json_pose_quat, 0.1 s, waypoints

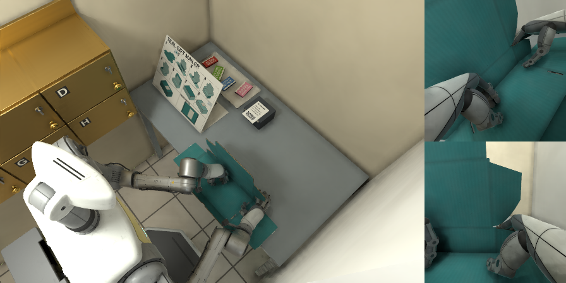R 543 -121 828, 41 60 -69, 91 -21 35, 75, tips 15 26 133, 29 110 136, 6 124 134, -13 131 125. L 496 36 820, -2 -7 -100, -95 33 -1, 20, tips 16 -34 134, 25 -72 136, 7 -70 136, -11 -72 131. Base. Camera 184 -332 2146, 29 37 -89, 76 -64 -2
{"right": {"position": [0.543, -0.121, 0.828], "rotation": [0.089, -0.679, -0.621, -0.382], "gripper": 0.075, "thumb": [0.015, 0.026, 0.133], "index": [0.029, 0.110, 0.136], "middle": [0.006, 0.124, 0.134], "ring": [-0.013, 0.131, 0.125]}, "left": {"position": [0.496, 0.036, 0.820], "rotation": [0.028, 0.580, -0.814, 0.026], "gripper": 0.020, "thumb": [0.016, -0.034, 0.134], "index": [0.025, -0.072, 0.136], "middle": [0.007, -0.070, 0.136], "ring": [-0.011, -0.072, 0.131]}, "base": [0.000, 0.000, 0.000]}

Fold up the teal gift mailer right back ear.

{"right": {"position": [0.543, -0.121, 0.827], "rotation": [0.087, -0.677, -0.622, -0.383], "gripper": 0.079, "thumb": [0.015, 0.025, 0.133], "index": [0.018, 0.123, 0.130], "ring": [-0.013, 0.132, 0.125]}, "left": {"position": [0.495, 0.037, 0.818], "rotation": [0.026, 0.581, -0.813, 0.031], "gripper": 0.025, "thumb": [0.015, -0.030, 0.135], "middle": [0.006, -0.070, 0.137]}, "base": [0.001, 0.000, 0.000]}
